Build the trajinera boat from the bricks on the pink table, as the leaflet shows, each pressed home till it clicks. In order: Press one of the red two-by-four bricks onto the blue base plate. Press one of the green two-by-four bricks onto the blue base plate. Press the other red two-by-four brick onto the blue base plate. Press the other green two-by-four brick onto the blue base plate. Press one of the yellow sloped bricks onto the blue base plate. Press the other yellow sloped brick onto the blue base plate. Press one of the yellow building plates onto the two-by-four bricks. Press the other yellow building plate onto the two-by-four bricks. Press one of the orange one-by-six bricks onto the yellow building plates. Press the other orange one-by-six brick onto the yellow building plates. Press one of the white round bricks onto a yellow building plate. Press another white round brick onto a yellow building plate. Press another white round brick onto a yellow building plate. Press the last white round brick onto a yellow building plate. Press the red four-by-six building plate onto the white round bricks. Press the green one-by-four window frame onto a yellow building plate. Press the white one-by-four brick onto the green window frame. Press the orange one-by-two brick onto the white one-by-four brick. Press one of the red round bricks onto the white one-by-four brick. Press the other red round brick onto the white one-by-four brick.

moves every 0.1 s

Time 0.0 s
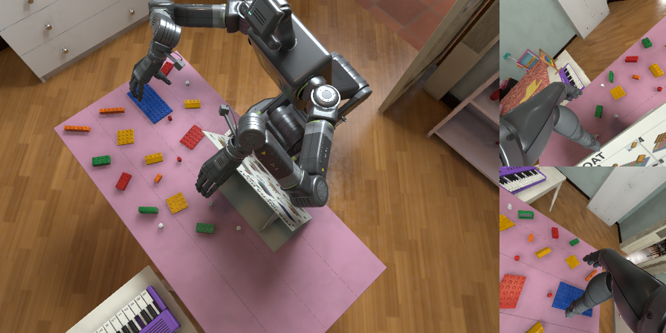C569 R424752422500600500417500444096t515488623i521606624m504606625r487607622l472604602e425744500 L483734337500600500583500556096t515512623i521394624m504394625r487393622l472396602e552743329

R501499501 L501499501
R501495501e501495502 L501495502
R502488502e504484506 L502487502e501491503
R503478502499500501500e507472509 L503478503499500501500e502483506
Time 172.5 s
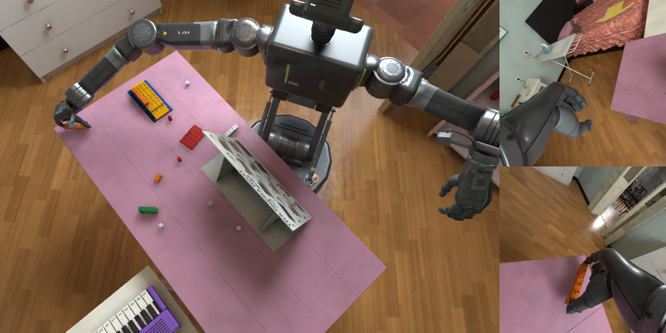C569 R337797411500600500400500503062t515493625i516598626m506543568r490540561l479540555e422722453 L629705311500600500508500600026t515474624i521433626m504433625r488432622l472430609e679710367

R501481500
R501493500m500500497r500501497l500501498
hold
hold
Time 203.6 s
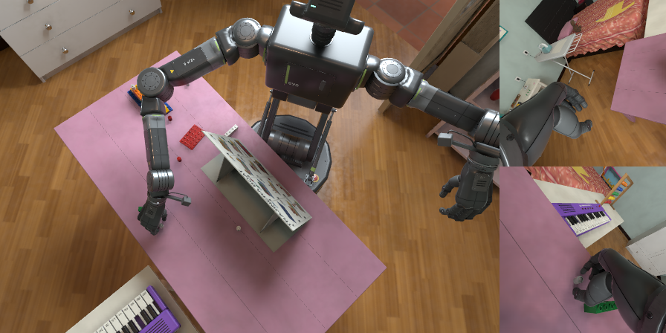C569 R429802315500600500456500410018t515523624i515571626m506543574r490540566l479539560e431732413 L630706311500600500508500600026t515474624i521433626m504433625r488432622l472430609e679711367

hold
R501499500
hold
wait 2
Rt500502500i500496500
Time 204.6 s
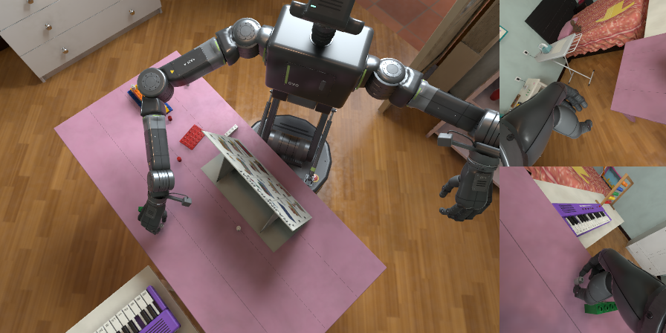C569 R429802314500600500456500410011t515528624i515564626m506543574r490540566l479539560e431732412 L630706311500600500508500600026t515474624i521433626m504433625r488432622l472430609e679711367

Rt500504500i501493500
Rt500504500i501493500
Rt499504500i500494500
Rt500502499i500496498l500500499
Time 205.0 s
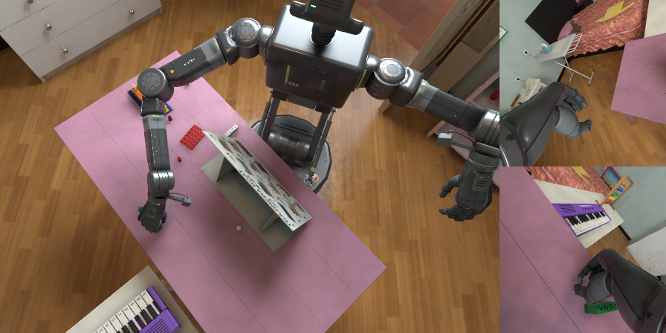C569 R429802314500600500456500410005t515531625i516558627m506543574r490540566l479539560e431732412 L630706311500600500508500600026t515474624i521433626m504433625r488432622l472430609e679711367

Rt500506498i501492497m500500498r500500498l500500498
R499498501i501493497m500500497r500500497l501500497
R500493501t501508498i501493498m500500497r500500497
R500486501m500500497r500500497l501500497
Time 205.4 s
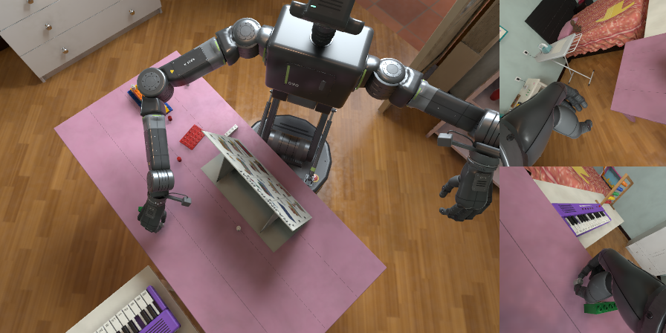C569 R429801314500600500456500410004t515531624i516557626m506543572r490540563l479539557e431732412 L630706311500600500508500600026t515474624i521433626m504433625r488432622l472430609e679711367

R500476501m500500497r500500497e497487501
R500470501
R500478501m500500497r500501498l500501498
R500491501
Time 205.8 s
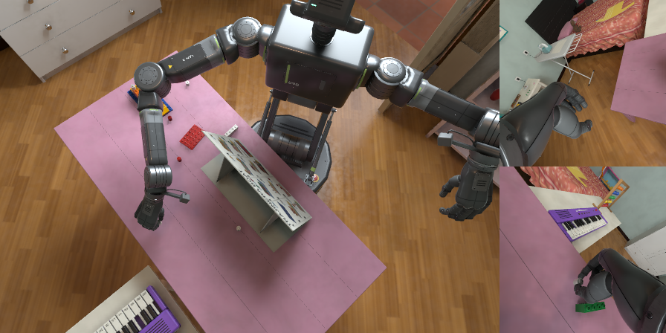C569 R429792315500600500456499410004t515531624i516557626m506544568r490540560l479539555e430727414 L630706311500600500508500600026t515474624i521433626m504433625r488432622l472430609e679710368

hold
Rm500501498r500501498l500501499
hold
R500495502
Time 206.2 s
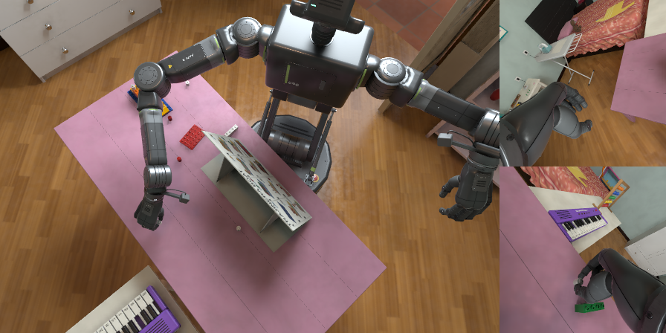C569 R429792314500600500456500410005t515531624i516557626m506545566r490542558l479541553e430727413 L630706311500600501508500600026t515474624i521433626m504433625r488432622l472430609e679710368

R499487502500501500500
R493477507500503500500
R485468515500505500500
R476467526500508500500
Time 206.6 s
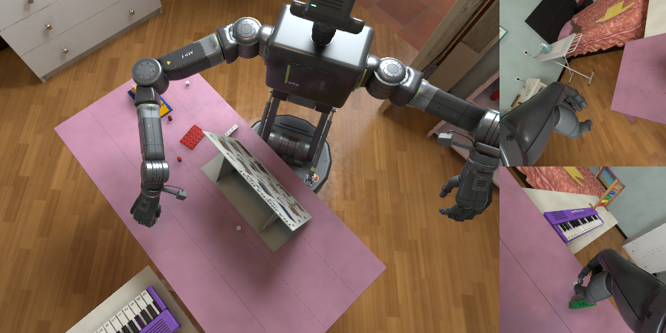C569 R427784317500600500453500412005t515531624i516557626m506545566r490542558l479541553e428724417 L630706311500600500508500600026t515474624i521433626m504433625r488432622l472430609e679710368

R469473535500510499500
R465482542500512499500
R465490545501513500500e490490539
R467495546501513500500
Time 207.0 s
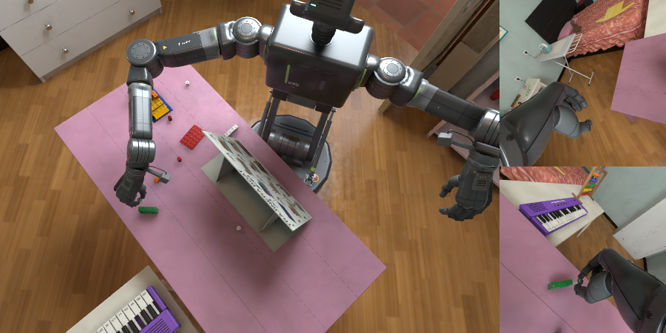C569 R414776332500600500440500420005t515531624i516557626m506545566r490542558l479541553e423720431 L630706311500600500508500600026t515474624i521433626m504433625r488432622l472430609e679711367

R468498548501514500500
R470499549500514500500
R472500551500514500500
R474499552500514500500
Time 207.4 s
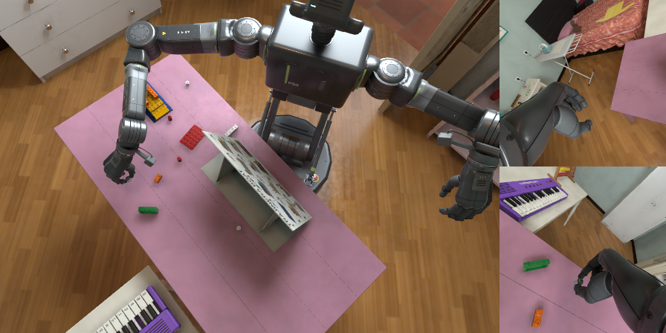C569 R401776351500600500426500433005t515531624i516557626m506545566r490542558l479541553e422718447 L630705311500600500508500600026t515474624i521433626m504433625r488432622l472430609e679711367

R476499552500514500500
R479499553500514500500
R481499554501514500500
R484499555501514499500
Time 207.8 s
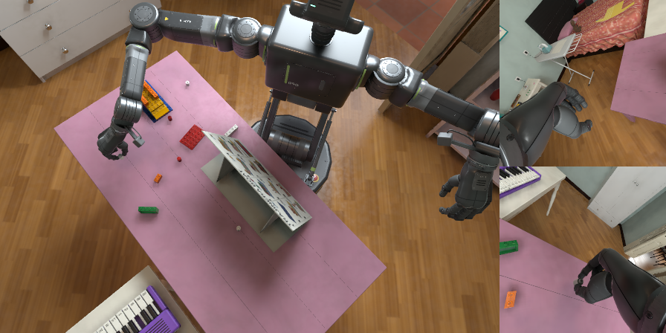C569 R392776373500600500414500449005t515531624i516557626m506545566r490542558l479541553e424716463 L630705311500600500508500600026t515474624i521433626m504433625r488432622l472430609e679711367

R487499555500514499500
R489499556500515500500
R491500556501515500500
R494500556501515500500e517494538
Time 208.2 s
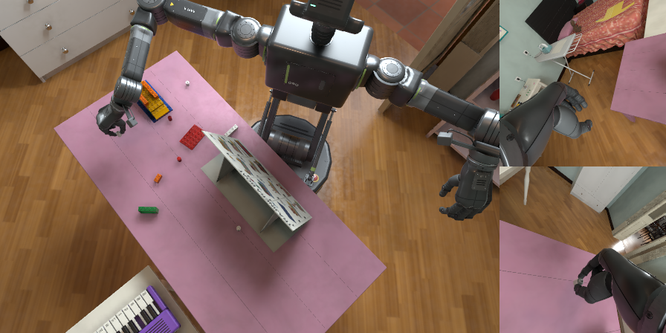C569 R388776395500600500405500467005t515531624i516557626m506545566r490542558l479541553e429712479 L630705311500600500508500600026t515474624i521433626m504433625r488432622l472430609e679711367

R497499556500515500500e520494538
R499499556500516500500
R502500557501516500500
R505499556500515500500
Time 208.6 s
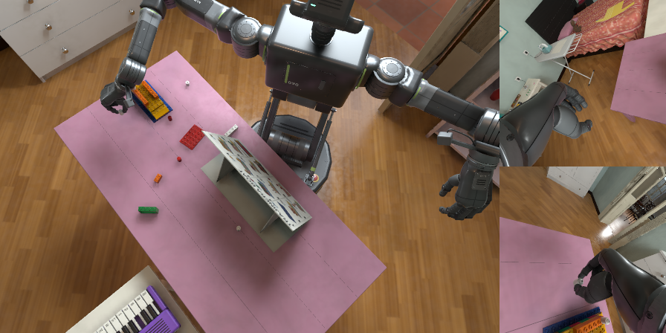C569 R387776418500600500401500488005t515531624i516557626m506545566r490542558l479541553e437709494 L630705312500600500508500600026t515474624i521433626m504433625r488432622l472430609e679711367

R507499556500516499500e528492534
R510500555500516499500e529494531
R513500554501516500500e530494529
R516500553501516500500e532492527
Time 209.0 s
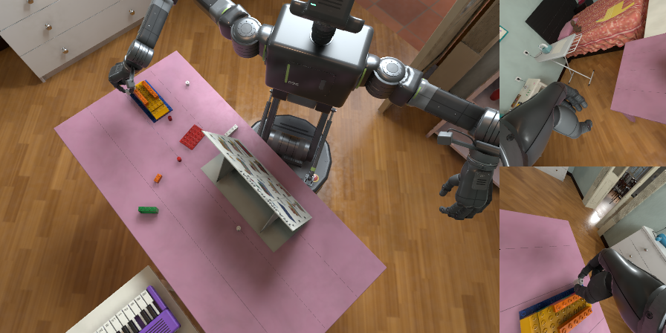C569 R391776440500600499401500510005t515531624i516557626m506545566r490542558l479541553e449706507 L630705312500600500508500600026t515474624i521433626m504433625r488432622l472430609e679711367

R518500549500516500500e532493524
R517504543500514499500e528495519
R514508532501511499500e521498515
R509512520501507500500e511500507
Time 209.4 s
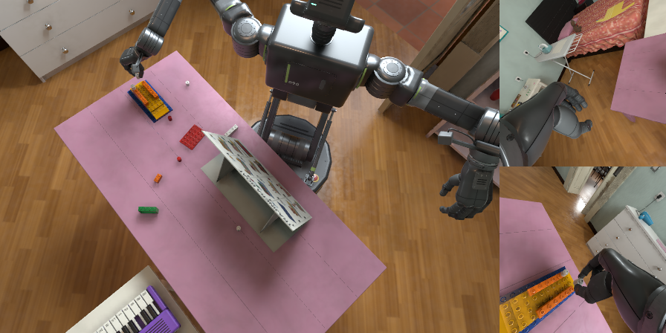C569 R398778458500600499404501529005t515531624i516557626m506545566r490542558l479541553e460704515 L630705312500600500508500600026t515474624i521433626m504433625r488432622l472430609e679711367

R505513509
R501510502
R500505499
R499502499
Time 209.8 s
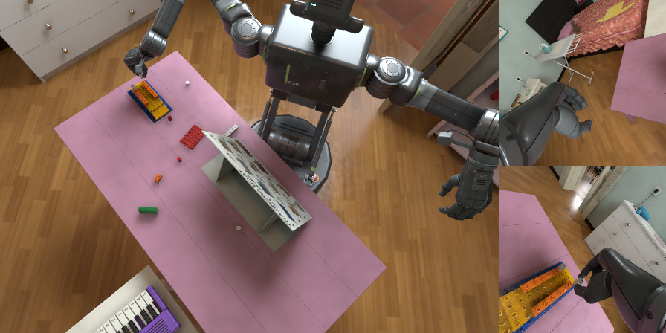C569 R399782460500600500405500532005t515531624i516557626m506545566r490542558l479541553e461704515 L630705312500600500508500600026t515474624i521433626m504433625r488432622l472430609e679711367

hold
hold
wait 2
R500499498
R500500497
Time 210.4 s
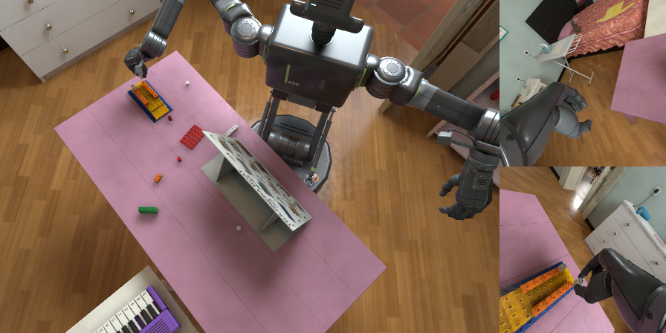C569 R399782460500600500405500532005t515531624i516557626m506545566r490542558l479541553e461704515 L630705312500600500508500600026t515474624i521433626m504433625r488432622l472430609e679711367

R500500497
hold
hold
R500502499
R500505498
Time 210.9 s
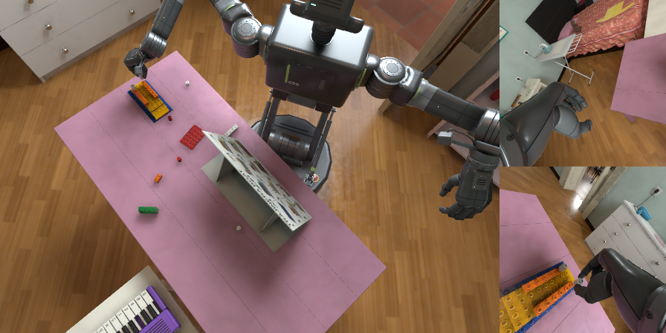C569 R399782460500600500405500532005t515531624i516557626m506545566r490542558l479541553e460704515 L630705312500600500508500600026t515474624i521433626m504433625r488432622l472430609e679711367

R500509498
R500510498
R500510499
R500508499
